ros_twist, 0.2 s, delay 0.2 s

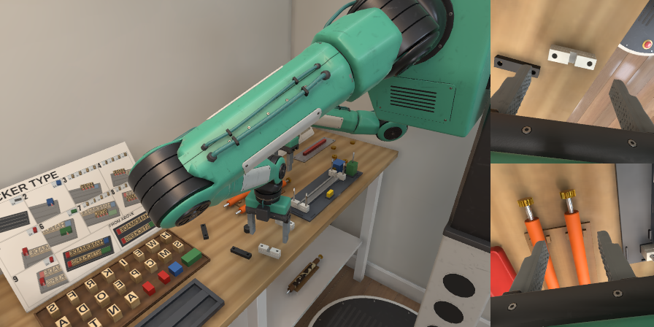R 485 -38 101, 0 -1 -100, -100 6 0, 54. L 308 263 81, -1 0 -100, -95 -30 1, 86. Base. Camera -131 801 694, 60 -63 -49, -74 -67 -5

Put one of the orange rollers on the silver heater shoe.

right_twist: {linear: {x: -0.001, y: 0.185, z: -0.084}, angular: {x: 0.00, y: 0.00, z: 0.00}}
right_gripper: {position: 0.044}
left_twist: {linear: {x: 0.000, y: 0.002, z: 0.000}, angular: {x: 0.00, y: 0.00, z: 0.00}}
left_gripper: {position: 0.086}
cmd_vel: {linear: {x: 0.000, y: 0.000}, angular: {z: 0.00}}
